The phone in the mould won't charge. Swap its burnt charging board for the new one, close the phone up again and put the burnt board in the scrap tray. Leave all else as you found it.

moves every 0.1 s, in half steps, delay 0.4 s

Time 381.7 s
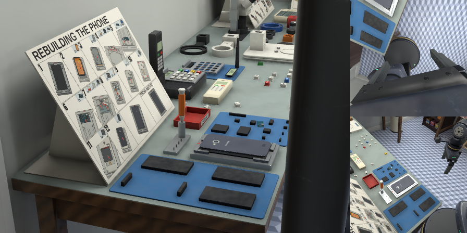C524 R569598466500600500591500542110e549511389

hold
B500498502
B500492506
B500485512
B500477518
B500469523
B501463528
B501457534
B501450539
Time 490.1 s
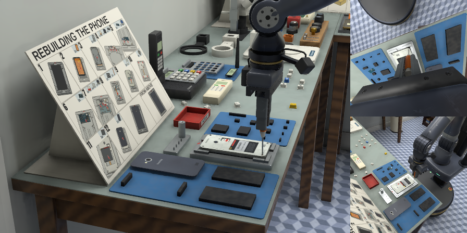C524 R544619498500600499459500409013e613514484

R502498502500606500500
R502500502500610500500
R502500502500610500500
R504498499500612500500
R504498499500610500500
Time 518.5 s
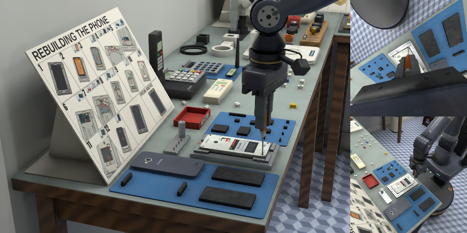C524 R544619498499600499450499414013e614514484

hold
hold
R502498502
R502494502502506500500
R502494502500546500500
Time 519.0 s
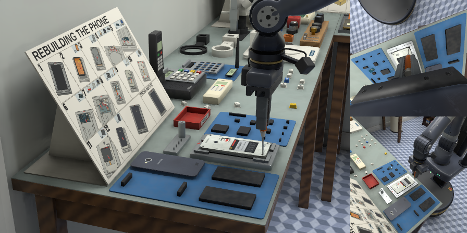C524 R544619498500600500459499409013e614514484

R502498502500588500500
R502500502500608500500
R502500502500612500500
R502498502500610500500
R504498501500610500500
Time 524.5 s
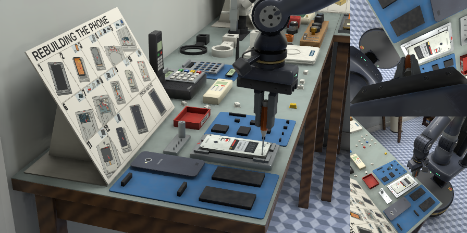C524 R545619499500600500408500539013e614513484

R500506498500386500500
R500506498500394500500
R502506498500432500500
R502506500500474500500
hold
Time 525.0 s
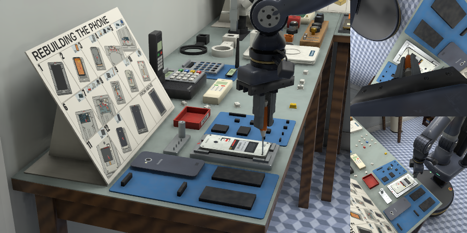C524 R544619499500600500420500440013e614514484

hold
R502500500
R502496500500506500500
R502496502500544500500
R503496504500586500500
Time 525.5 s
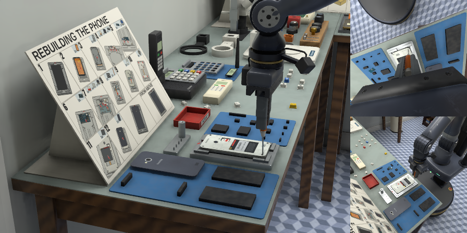C524 R544619498499600500459500409013e614514484

R503498504500606500500
R502498502500612500500
R502498502500612500500
R504500501500610500500
R504500499498610500500
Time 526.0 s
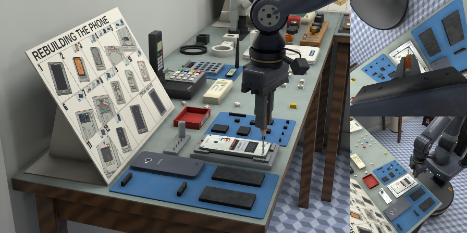C524 R544618499500600500431500427013e614513484

R504500499498612500500
R504498499500612500500
R504498499500610500500
R502500498500610500500
R502500498500612500500
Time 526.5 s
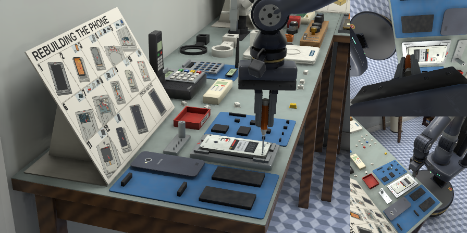C524 R545618499500600500403500522013e615513484

R502500498498612500500
R502500500498604500500
R502504500500564500500
R502508500500516500500
R500506502500458500500
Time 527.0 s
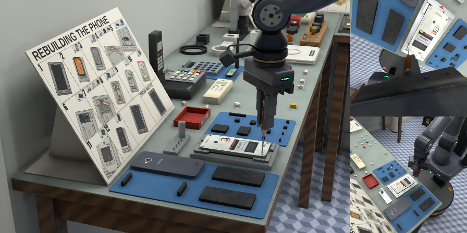C524 R546618498500600501471499596013e615513484

R501504504500412500500
R501504504500392500500
R501504504500388500500
R498504502500386500500
R498504502500388500500
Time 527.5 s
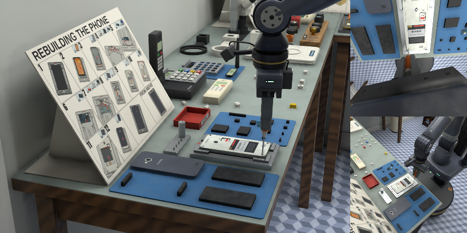C524 R546619498500600500507500600013e615513484

R498502500500388500500
R498502500500388500500
R498504500500386500500
R498504500500386500500
R500502498500386500500
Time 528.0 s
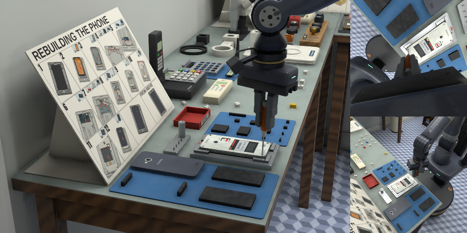C524 R545619499500600500418500557013e614513484

R500502498500386500500
R500502498498386500500
R500502498498394500500
R500498500500432500500
R500492500500478500500
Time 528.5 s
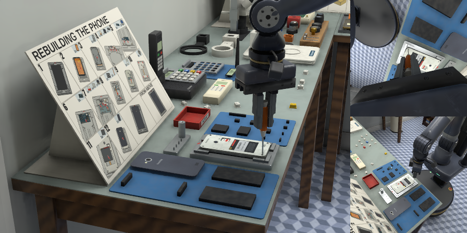C524 R544619499500600500409500458013e613514484

R500492502500510500500
R502496502500526500500
R502498502500534500500
R502498500500536500500
R502498500500534500500
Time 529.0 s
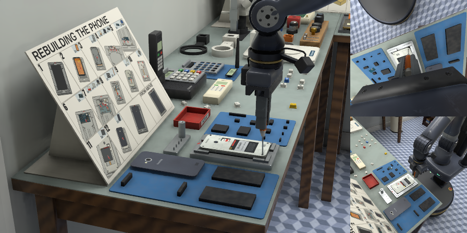C524 R544618498500600500458500409013e614514484

R502498502500532500500
R502498502500520500500
hold
hold
R500500502500544500500
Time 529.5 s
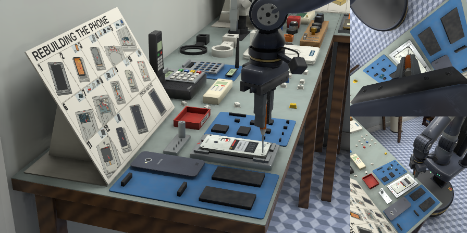C524 R544618498500600500434500425013e614513484

R497500505500588500500
R493498505500602500500
R491498506500604500500
R487498507500604500500
R482498510500604500500
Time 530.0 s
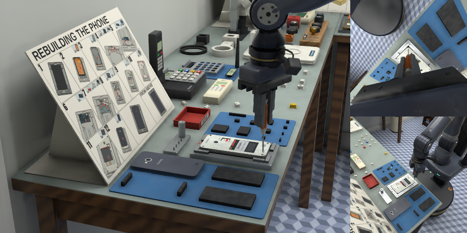C524 R544617499500600500419500442013e614513484

R476498511500604500500
R473498509500604500500
R471498510500604502500
R469498510500606502500
R470498512500604500500
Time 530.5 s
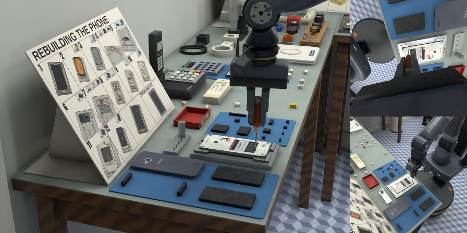C524 R541617500500600500406500534013e611514485

R470498512498602500500
R467498511500604502500
R465500511500604500500
R465500511500604500500
R468500512500604502500
